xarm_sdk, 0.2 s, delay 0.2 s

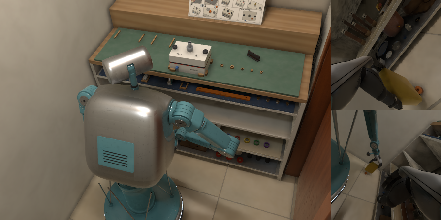R 328 -69 414, 3 9 -100, 34 94 9, 26, tips 15 26 125, 21 67 125, 4 67 125. L 364 309 189, 4 21 -98, -100 3 -4, 96, tips 15 8 124, 21 -105 124, 4 -103 126. Base. Camera -687 -566 1984, 60 28 -74, 32 -94 -10
right.set_servo_cartesian([328.4, -68.8, 414.1, 174.8, -0.1, 160.1])
right.set_gripper_position(229)
right.move_thumb(15.4, 26.1, 124.7)
right.move_index(21.1, 66.7, 125.0)
right.move_middle(4.0, 67.2, 125.3)
left.set_servo_cartesian([363.7, 309.3, 189.4, -177.9, 12.1, -91.5])
left.set_gripper_position(850)
left.move_thumb(15.3, 7.5, 124.2)
left.move_index(20.8, -104.6, 123.7)
left.move_middle(3.8, -103.5, 126.5)
base.move(0.0, 0.0, 0.0)

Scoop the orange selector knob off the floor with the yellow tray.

right.set_servo_cartesian([328.4, -68.8, 414.1, 174.8, -0.2, 160.1])
right.set_gripper_position(228)
right.move_thumb(15.7, 25.7, 124.3)
right.move_index(21.1, 66.8, 125.0)
right.move_middle(4.0, 67.3, 125.3)
left.set_servo_cartesian([410.5, 303.6, 179.7, -177.6, 10.6, -92.6])
left.set_gripper_position(723)
left.move_thumb(13.3, -15.4, 127.2)
left.move_index(20.7, -92.7, 125.7)
left.move_middle(4.3, -88.3, 127.3)
base.move(-0.2, -0.1, 0.0)
